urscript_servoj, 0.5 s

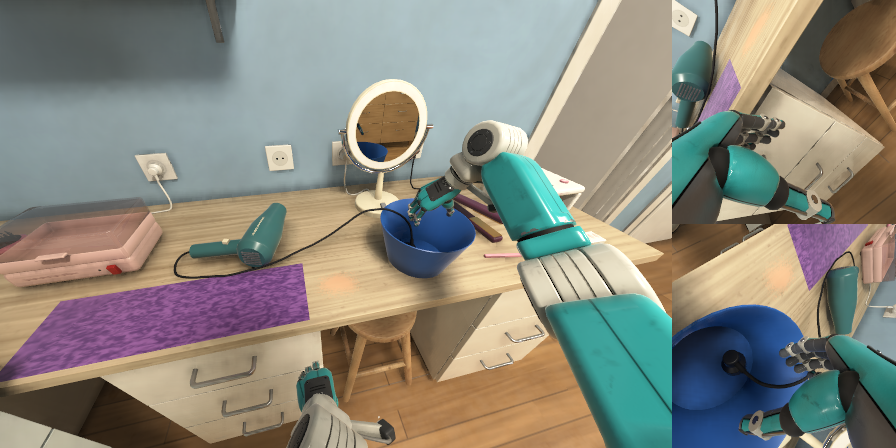R joints 77 41 -28 61 64 -98 -82, 454 -282 150, 29 -36 -89, 20 93 -32, 54, tips 10 -1 82, 14 63 83, 2 63 83, -8 63 80, -18 62 71. L joints 7 1 -54 123 -29 -98 44, 253 -27 -17, 0 0 -100, -100 0 0, 63, tips 10 8 81, 14 -69 82, 3 -70 83, -8 -70 80, -19 -69 68. Torso joints 265. Head -12 37. Camera 140 -20 408, 78 -17 -60, -21 -98 0
servoj([1.3488, 0.7123, -0.4958, 1.0702, 1.1155, -1.7182, -1.4369]) # right
rq_move(39) # right
set_thumb([0.010, -0.001, 0.082]) # right
set_index([0.014, 0.063, 0.083]) # right
set_middle([0.002, 0.063, 0.083]) # right
set_ring([-0.008, 0.063, 0.080]) # right
set_little([-0.018, 0.062, 0.071]) # right
servoj([0.1296, 0.0184, -0.9482, 2.1486, -0.5078, -1.7018, 0.7700]) # left
rq_move(0) # left
set_thumb([0.010, 0.008, 0.081]) # left
set_index([0.014, -0.069, 0.082]) # left
set_middle([0.003, -0.070, 0.083]) # left
set_ring([-0.008, -0.070, 0.080]) # left
set_little([-0.019, -0.069, 0.068]) # left
set_torso([0.265])
set_head([-0.2110, 0.6444])

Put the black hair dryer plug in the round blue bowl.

servoj([1.4381, 0.8991, -0.5674, 1.4887, 1.3860, -1.8852, -1.0859]) # right
rq_move(1) # right
set_thumb([0.010, -0.007, 0.081]) # right
set_index([0.014, 0.068, 0.082]) # right
set_middle([0.002, 0.068, 0.082]) # right
set_ring([-0.008, 0.068, 0.080]) # right
set_little([-0.019, 0.067, 0.069]) # right
servoj([0.1303, 0.0181, -0.9473, 2.1479, -0.5068, -1.7016, 0.7697]) # left
set_head([-0.2106, 0.6471])
